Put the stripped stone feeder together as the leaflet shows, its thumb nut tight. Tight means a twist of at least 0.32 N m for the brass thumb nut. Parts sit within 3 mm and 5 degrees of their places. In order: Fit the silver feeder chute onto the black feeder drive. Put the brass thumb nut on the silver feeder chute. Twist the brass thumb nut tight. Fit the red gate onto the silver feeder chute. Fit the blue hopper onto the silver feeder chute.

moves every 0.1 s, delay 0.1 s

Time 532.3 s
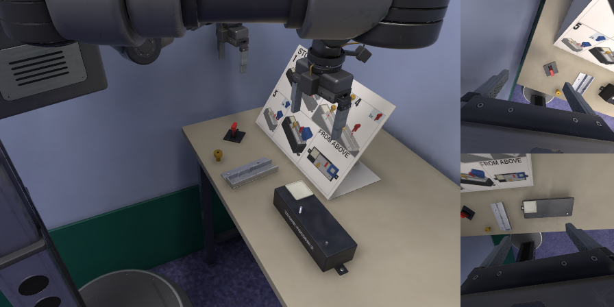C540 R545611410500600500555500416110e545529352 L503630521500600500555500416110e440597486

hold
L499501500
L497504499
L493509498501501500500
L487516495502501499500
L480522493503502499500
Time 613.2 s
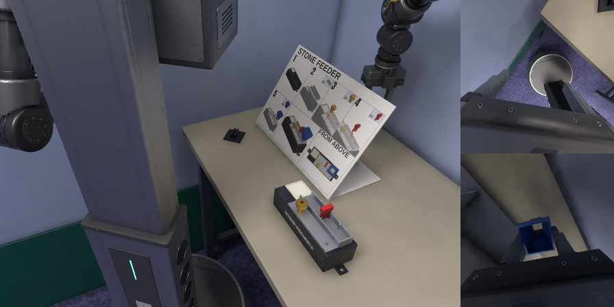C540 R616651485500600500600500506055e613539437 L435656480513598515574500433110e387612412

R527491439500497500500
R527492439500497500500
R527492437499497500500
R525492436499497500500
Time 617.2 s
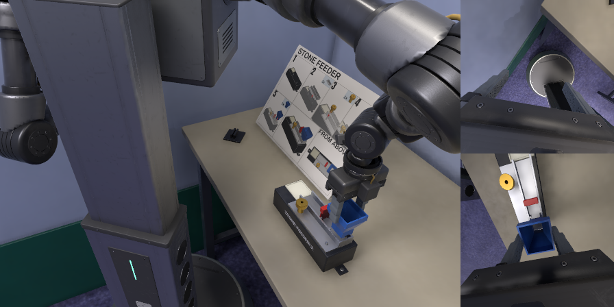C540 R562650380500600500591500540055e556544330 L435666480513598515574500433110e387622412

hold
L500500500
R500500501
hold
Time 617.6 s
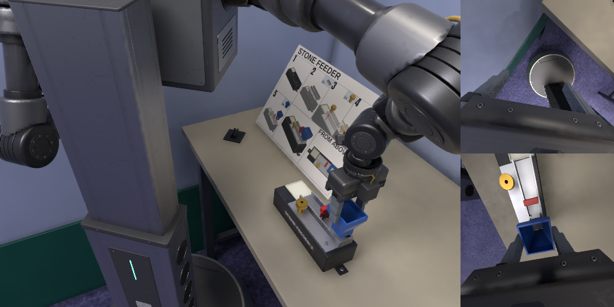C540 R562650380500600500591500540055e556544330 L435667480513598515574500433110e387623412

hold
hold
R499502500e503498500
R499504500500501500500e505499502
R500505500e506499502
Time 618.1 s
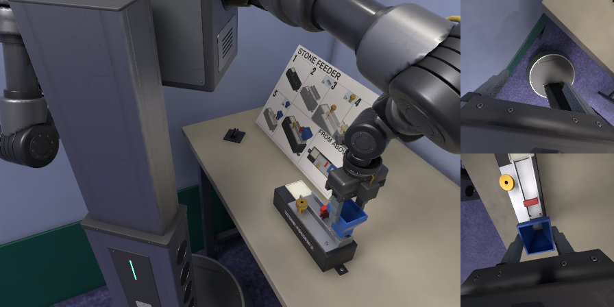C540 R562650381500600500591500540055e556544330 L435667480513598515574500433110e387623412

R501505500e507498502
R500505500e507498502
R500506500e506500502
R500505500e502502500
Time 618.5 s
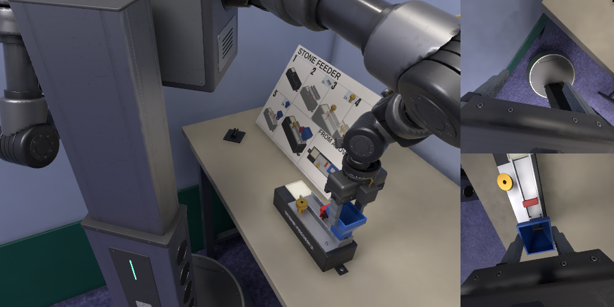C540 R562652380500600500592500540055e559544331 L435667480513598515574500433110e387623412

R500505500e500504500
R500505500e498506500
R500506500e498506498
R500505500e495507497
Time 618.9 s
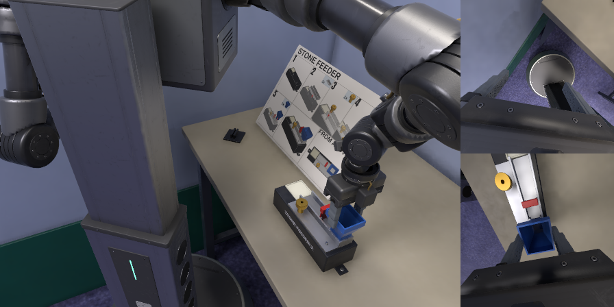C540 R562654381500600500592500540055e559545331 L435667480513598515574500433110e387623412

R499505500
hold
R500500500
hold
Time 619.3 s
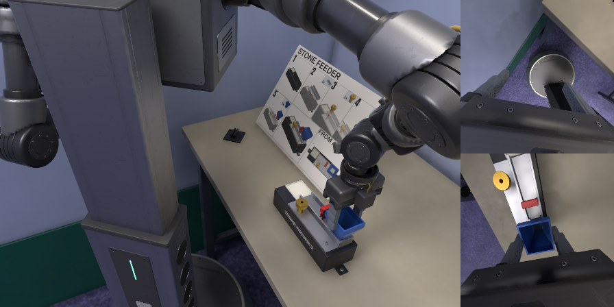C540 R562656380500600500592500540055e558547331 L435667480513598515574500433110e387623412

hold
hold
hold
hold
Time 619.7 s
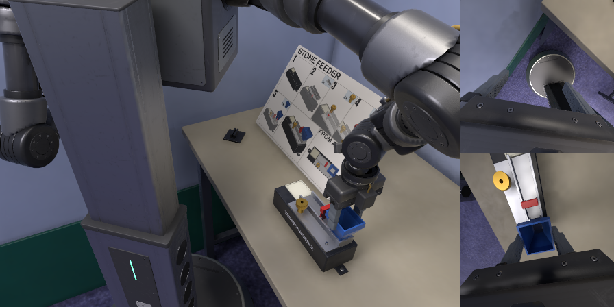C540 R562656380500600500592500540055e558547331 L435667480513598515574500433110e387623412

R500500500500500500517
hold
hold
hold
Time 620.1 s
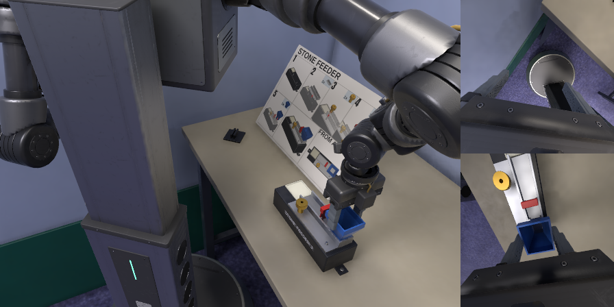C540 R562656380500600500592500540067e558547331 L435667480513598515574500433110e387623412

hold
hold
R500495500
R501487498e506482500
R503474494500500500509e509464502
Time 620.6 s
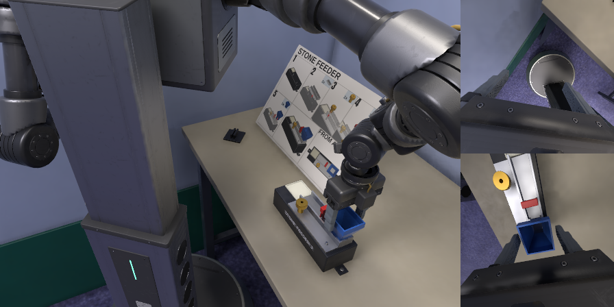C540 R562655380500600500592500540072e558546331 L435667480513598515574500433110e387623412

R506460490e513439507
R510453485501500500515e514421514
R514452481e512415522
R515458480500499499503e508425525
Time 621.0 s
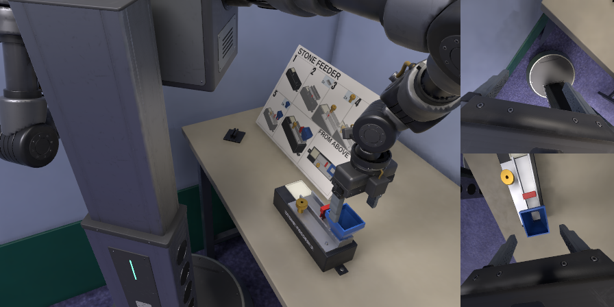C540 R564642377500600500592500539087e563526334 L435667480513598515574500433110e387623412

R513469485e505446522
R508481490e502467515
R504492495501500500500
hold
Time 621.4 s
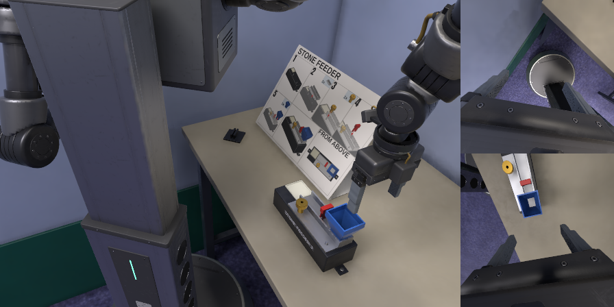C540 R569629371500600500592500540090e566503342 L435667480513598515574500433110e387623412

hold
hold
R500499500
hold
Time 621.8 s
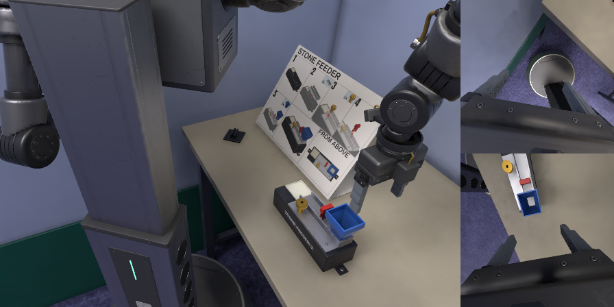C540 R569628370500600501592500540090e566502342 L435667480513598515574500433110e388623412

hold
hold
hold
hold
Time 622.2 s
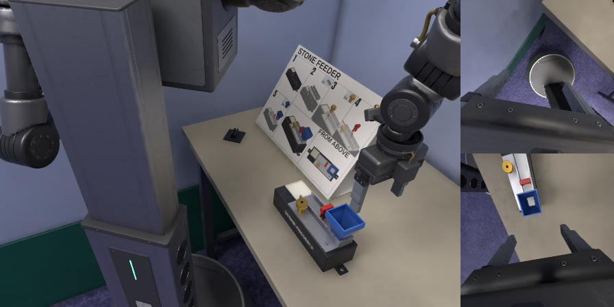C540 R569628370500600501592500540090e566501343 L435667480513598515574500433110e388623412

hold
hold
hold
hold
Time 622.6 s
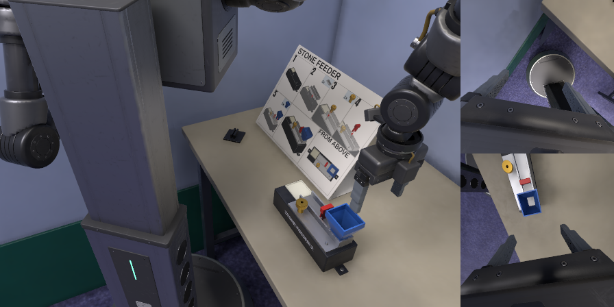C540 R569628370500600500592500540090e566501342 L435667480513598515574500433110e388623412

hold
hold
hold
hold
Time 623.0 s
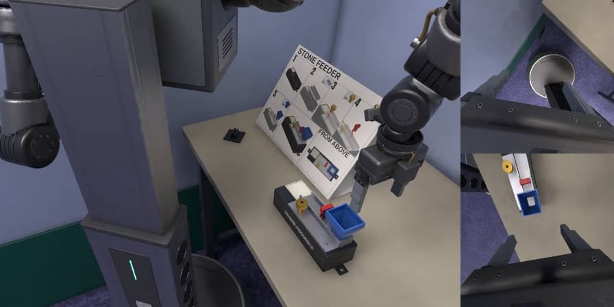C540 R569628370500600501592500540090e566501342 L435667480513598515574500433110e388623412

done
